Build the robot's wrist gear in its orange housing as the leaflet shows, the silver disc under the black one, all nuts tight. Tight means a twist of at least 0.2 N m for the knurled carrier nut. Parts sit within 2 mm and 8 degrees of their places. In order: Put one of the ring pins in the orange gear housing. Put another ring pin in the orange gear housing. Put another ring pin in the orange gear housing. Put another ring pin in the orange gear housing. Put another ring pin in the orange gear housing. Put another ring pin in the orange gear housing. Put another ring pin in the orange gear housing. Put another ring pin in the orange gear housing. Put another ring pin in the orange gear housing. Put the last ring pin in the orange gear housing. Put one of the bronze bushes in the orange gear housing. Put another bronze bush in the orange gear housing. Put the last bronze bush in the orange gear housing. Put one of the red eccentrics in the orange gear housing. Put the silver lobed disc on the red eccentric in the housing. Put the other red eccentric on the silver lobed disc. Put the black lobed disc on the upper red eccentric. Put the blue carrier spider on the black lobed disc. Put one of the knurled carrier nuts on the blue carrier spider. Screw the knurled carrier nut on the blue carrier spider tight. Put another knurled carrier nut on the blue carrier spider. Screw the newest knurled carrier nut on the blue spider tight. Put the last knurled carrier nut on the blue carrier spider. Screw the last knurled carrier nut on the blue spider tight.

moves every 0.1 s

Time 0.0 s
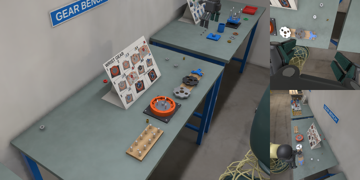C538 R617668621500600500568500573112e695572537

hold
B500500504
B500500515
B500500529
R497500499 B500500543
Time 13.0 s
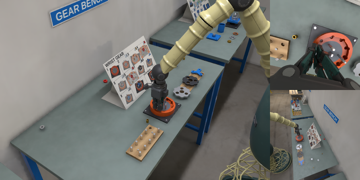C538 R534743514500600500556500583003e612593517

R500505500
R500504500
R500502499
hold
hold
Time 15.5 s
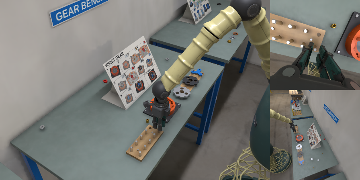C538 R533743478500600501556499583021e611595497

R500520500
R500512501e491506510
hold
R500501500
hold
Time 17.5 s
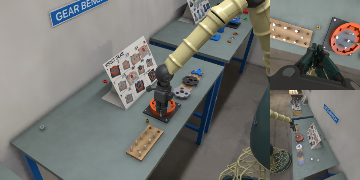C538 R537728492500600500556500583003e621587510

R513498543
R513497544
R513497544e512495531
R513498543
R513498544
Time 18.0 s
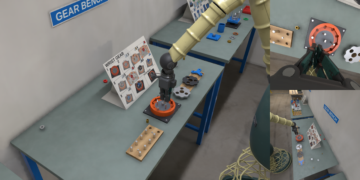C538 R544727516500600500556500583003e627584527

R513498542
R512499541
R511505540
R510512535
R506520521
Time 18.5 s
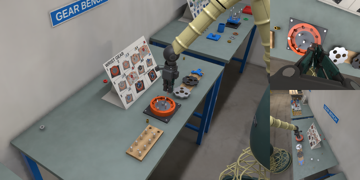C538 R550730537500600500556500583003e632583540

R502524506
R500520499
R500512499
R501504500
hold
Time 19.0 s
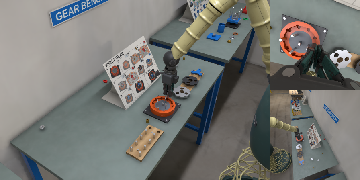C538 R551737538500600500556500583003e627586540

hold
hold
R500501500
R499503500
R499504500
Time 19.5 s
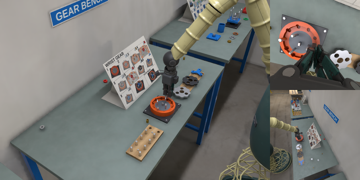C538 R550738538500600500556500583003e626587540

R500505500
R500505500
R500505499
R500505499
R500505500
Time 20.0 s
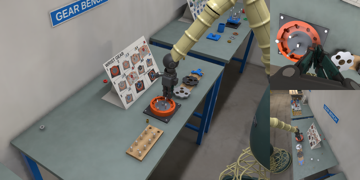C538 R550741538500600500556500583003e624588540

R500505500
R500505500
R500506500
R500505500
R500503499
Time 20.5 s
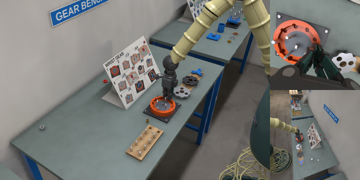C538 R550744538500600500556500583003e622589540

R500501499
hold
R500501500
hold
R500500500
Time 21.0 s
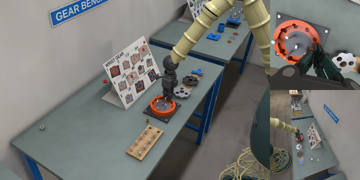C538 R550744538500600500556500583003e622589540

hold
hold
hold
R500500499500500500514
R500500499500500500507
hold
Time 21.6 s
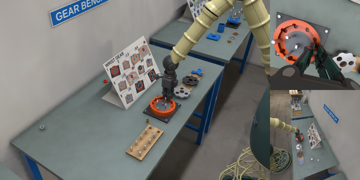C538 R550744538500600500556500583012e622589540

R500500500
hold
hold
hold
R500495500
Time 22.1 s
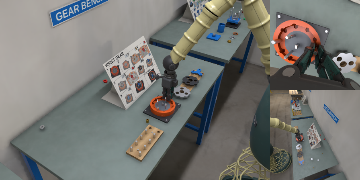C538 R550744538500600500556500583013e622589540

R500488500
R500475498500499500500
R498467494500498500504
R491473483500495500500
R484487472500492500500
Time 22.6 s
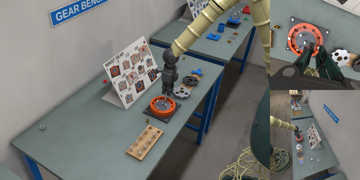C538 R548731533500600500551500586017e629585538

R479498465500490499500
R479502463500490500500
R480502463499489500500e483509491
R480502463499489500500
R480503463500489500500
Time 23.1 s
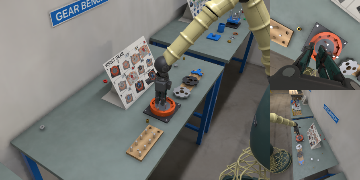C538 R536732513501600500533499594017e620589531

R480503462500489500504
R480502462499489501500e483511490
R480502463499490501500
R480503463499490500500
R480504461500489500500
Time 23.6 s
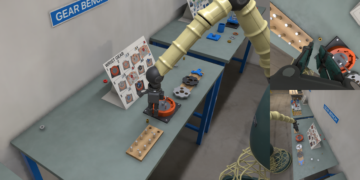C538 R525734493501600500514500599021e610595523

R480503462500489501500
R481504464500490501500e482514488
R484512469499491501500
R487522476499493500500
R493527486500496500500
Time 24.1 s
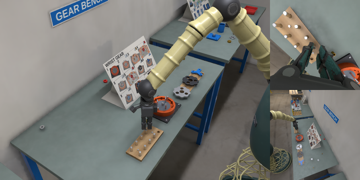C538 R516741476501600500497500600021e600604515

R498525496
R501518500
R501511501
R500505500
hold
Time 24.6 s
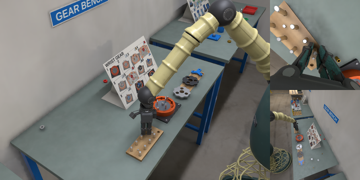C538 R516748476500600500497500600021e595608513

hold
R500500500500500500479
R500500500
hold
hold
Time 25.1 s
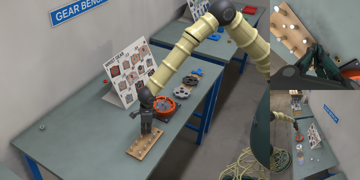C538 R516748476500600500497500600004e595608513

hold
hold
hold
hold
R500494500
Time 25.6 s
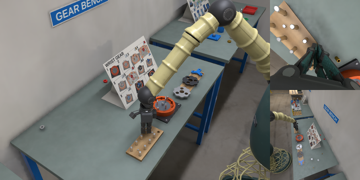C538 R516748476500600500497500600003e595608513

R500487500
R501475499
R502466501
R507466509
R513473518
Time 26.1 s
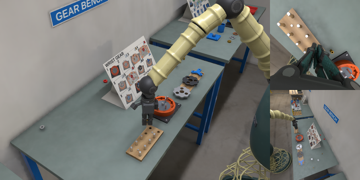C538 R518733478500600500497500600003e603601515

R519485527
R523494532
R526499533e518488527
R526499533
R525499533
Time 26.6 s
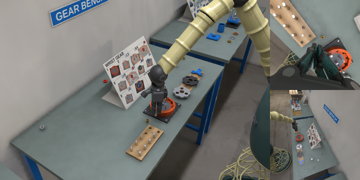C538 R531730496500600500497500600003e613593528

R525499533
R524500532
R523503531
R516510522
R509516512
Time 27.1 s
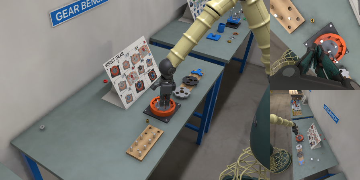C538 R542733511500600500497500600003e622589538

R503516504
R500510501
R501504500
R501501500
hold
hold
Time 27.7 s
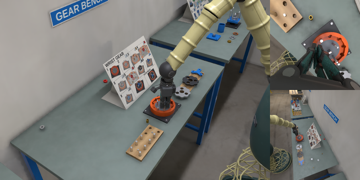C538 R543737511500600500497500600003e619590538

R499501500
R499503500
R499505500
R500505500
R500505500
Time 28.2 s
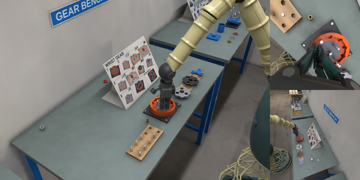C538 R543739511500600500497500600003e618591537

R500504500
R499505500
R500505500
R500505499
R500506499
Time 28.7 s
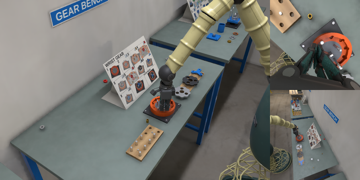C538 R543742511500600500497500600003e616592537

R499506500
R499505500
R499503500
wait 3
R500500500500500500500
hold
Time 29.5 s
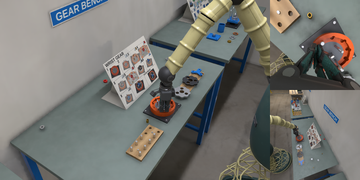C538 R543744511501600500497500600003e614594537

hold
hold
R500500500500500500514
R500500500500500500507
hold
hold
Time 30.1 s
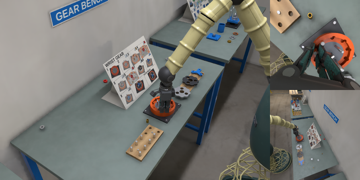C538 R543744511501600500497500600013e614594537

hold
hold
hold
hold
R500494500
R499487499500500501500
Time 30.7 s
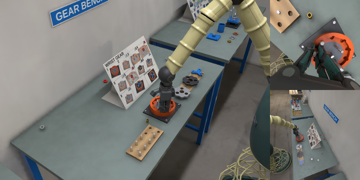C538 R543743512501600500497500600013e615593537

R499475497
R498467493500500500505
R493474480
R488489467
R484500460
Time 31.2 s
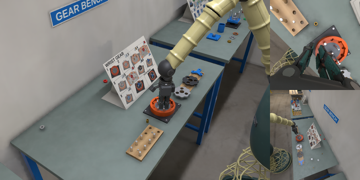C538 R540731503500600500497500600018e620589533

R483503458
R485504459e483509477
R485505460
R484504459499500500505
R484505459499500500503
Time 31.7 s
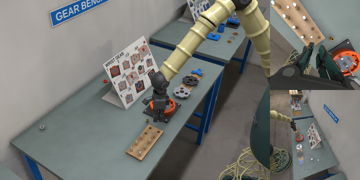C538 R531733481501600500497500600023e610594518

R487513464
R490522472
R494528484
R497526495500500501500
R501519501
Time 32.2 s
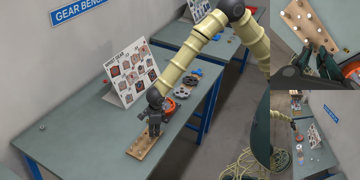C538 R526745469501600500497500600021e601602507

R502512501
hold
R500501500
hold
R500500500500500500479
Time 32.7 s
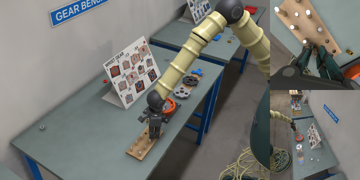C538 R526748469500600500497500600021e600603507

hold
hold
hold
hold
hold
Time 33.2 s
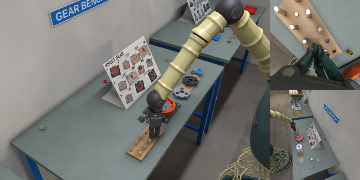C538 R526748469500600500497500600004e600603507

R499494500
R500486500
R500475500
R500466500e516485510
R501462504
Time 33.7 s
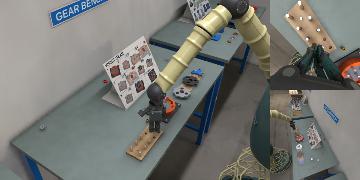C538 R526736469500600500497500600004e605599509

R503465512
R506476524
R509490534
R509497540
R508499541
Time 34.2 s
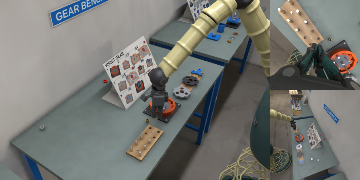C538 R530728485500600500497500600003e613592520

R508498541
R509498541e511496529
R509498542
R508499541
R508499540
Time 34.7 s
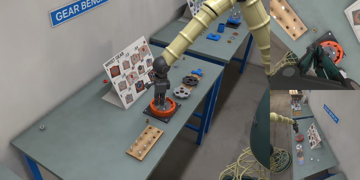C538 R535727508500600500497500600003e620590536

R508498540
R508497541
R508498541
R508498539
R508500539e512501526
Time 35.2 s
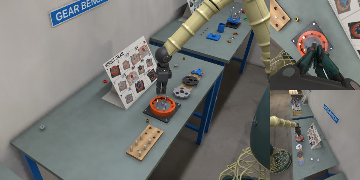C538 R539726530500600500497500600003e627589550

R508507536
R507516530
R504522517
R501523504
R500518499
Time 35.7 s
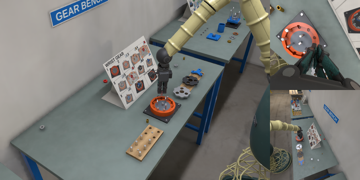C538 R542736541500600500497500600003e626593557

R500510499
R501504500
hold
R500500499
hold
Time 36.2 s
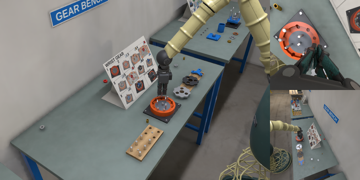C538 R542738541500600500497500600003e624594557

hold
R500501499
R500503499
R500504499
R500505500
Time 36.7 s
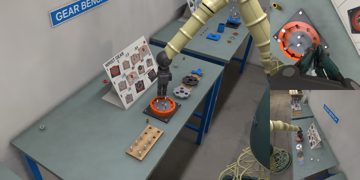C538 R542739540500600500497500600003e623594557

R500505500
R500504499
R500504499
R500505500
R500506500
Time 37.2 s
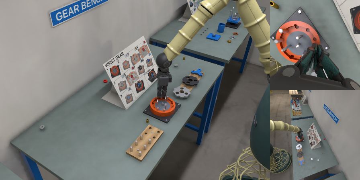C538 R542742540500600500497500600003e621595556

R500506500
R500506499
R500504499
R500502500
hold
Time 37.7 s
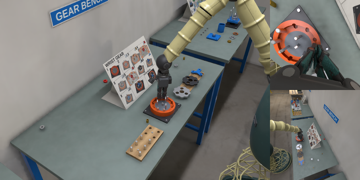C538 R542744540500600500497500600003e619596556

hold
R500501500500500500514
R500501500500500500507
R500501500
hold
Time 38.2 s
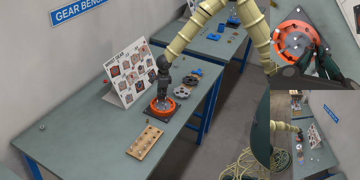C538 R542745540500600500497500600013e619596556

hold
hold
hold
R499494500
R499487499
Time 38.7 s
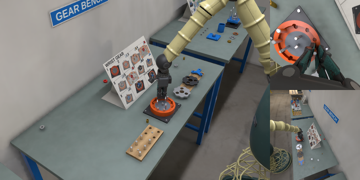C538 R541743540500600500497500600013e620596556

R500475498e516491504
R499468494500499500500
R493473482500495500500
R487486469500492500505
R483496462500491500500
